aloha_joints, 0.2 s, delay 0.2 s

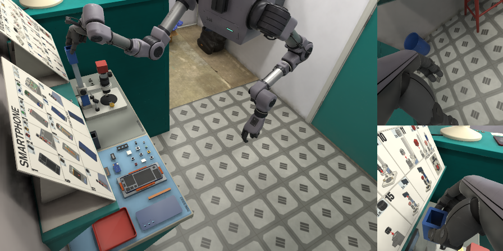R joints 46 -2 83 -46 -107 94, 618 -374 1212, 47 -10 -88, -26 -97 -3, 30, tips 15 23 124, 22 68 125, 5 69 125, -12 43 55, -28 40 51. L joints -58 7 127 -1 -52 0, 80 304 829, -33 10 -94, -94 7 34, 79, tips 15 0 124, 25 -93 125, 5 -94 126, -11 -40 66, -27 -38 59. Torso joints 569. Base. Camera 984 699 1857, -50 -47 -73, -72 69 5
[-1.011, 0.117, 2.212, -0.010, -0.903, -0.001, 0.82, 0.015, 0.000, 0.124, 0.025, -0.093, 0.125, 0.005, -0.094, 0.126, -0.011, -0.040, 0.066, -0.027, -0.038, 0.059, 0.803, -0.043, 1.450, -0.798, -1.861, 1.644, 0.31, 0.015, 0.023, 0.124, 0.022, 0.068, 0.125, 0.005, 0.069, 0.125, -0.012, 0.043, 0.055, -0.028, 0.040, 0.051, 0.569, 0.000, 0.000, 0.000]

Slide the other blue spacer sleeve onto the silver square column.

[-1.012, 0.119, 2.213, -0.010, -0.902, 0.000, 0.82, 0.015, 0.000, 0.124, 0.025, -0.094, 0.125, 0.005, -0.094, 0.126, -0.012, -0.041, 0.065, -0.027, -0.038, 0.060, 0.720, -0.047, 1.443, -0.783, -1.793, 1.711, 0.16, 0.019, 0.054, 0.113, 0.021, 0.051, 0.120, 0.005, 0.054, 0.119, -0.012, 0.043, 0.055, -0.028, 0.040, 0.051, 0.569, 0.000, 0.000, 0.000]
